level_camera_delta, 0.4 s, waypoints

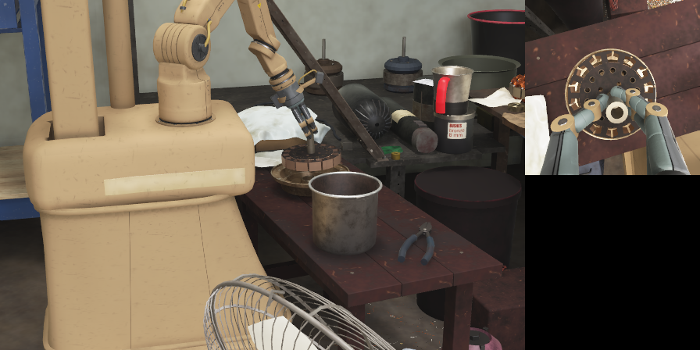R 101 567 1932, 46 89 1, 12 -5 -99, 4, tips 0 -10 121, 10 5 122, -10 12 123. Camera 1132, -1 33 94, 100 2 0

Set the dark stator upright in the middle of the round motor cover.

R499513499500498503496t500527483i500482490m500472484
